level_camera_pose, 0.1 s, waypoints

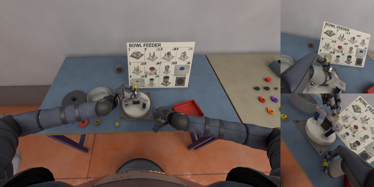R 113 663 280, 0 100 0, -37 0 93, 9, tips 16 34 124, 24 57 126, 6 58 125, -10 43 56, -22 42 51. L -30 546 385, 74 63 23, 28 2 -96, 9, tips 16 -31 124, 24 -54 125, 8 -56 124, -10 -42 56, -22 -42 51. Base. Head 0 55. Camera 680, 0 82 58, 100 0 0
R528666320500600500463500593009t500500500i500500500m500500500r500500500l500500500 L493636346574563523528502404009t500500500i500500500m500500500r500500500l500500500 B500500500 E500500

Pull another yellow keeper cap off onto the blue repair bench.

R528665321500600500463500593011t500498500i499502500m500502500 L492640346574564522528500404000t502477491i497511495m498510496r500501501l501501501 E500496
